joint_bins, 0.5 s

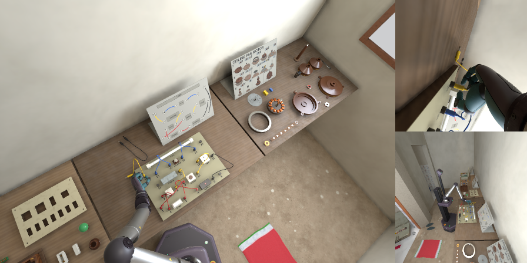R joints -48 53 -28 116 29 -46 -59, 596 101 47, 65 -61 -45, 69 73 1, 10, tips 17 29 107, 18 63 108, 7 44 65, -10 42 58, -22 41 52. Torso joints 642. Base. Camera 276 2 1323, 35 -21 -91, -31 -95 9

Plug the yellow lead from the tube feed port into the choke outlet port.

97 91 115 144 156 148 97 28 128 129 128 128 127 128 128 128 132 128 127 132 129 126 131 128 128 128 128
